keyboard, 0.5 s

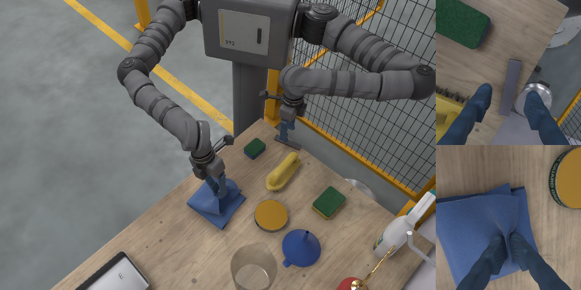R -41 1013 532, 22 96 -18, 75 -29 -60, 3. L 192 1015 763, 0 100 0, 49 -1 87, 43. Camera 1086, -4 82 57, 100 5 0

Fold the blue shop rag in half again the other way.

R> d9 f3 s11 k2 e1 j1 x3
